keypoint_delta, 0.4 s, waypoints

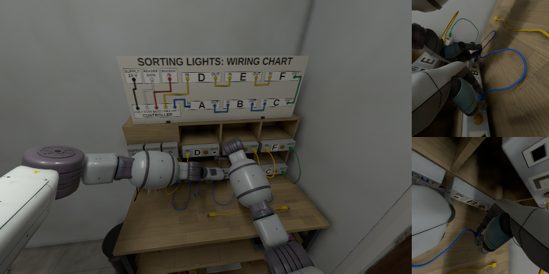R 217 618 614, 27 87 -40, 38 28 88, 4, tips 20 39 153, 25 71 155, 9 56 79. L 50 641 656, -2 82 58, -97 12 -21, 11, tips 21 -36 153, 23 -80 155, 9 -54 92. Base. Head 0 29. Camera 694, 0 48 88, 100 0 0

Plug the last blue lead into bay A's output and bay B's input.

R499500500503501504500498496t502507498i501494498m500500499 L501500499504499503492500501t500496500i501506500m500500500 B500500500
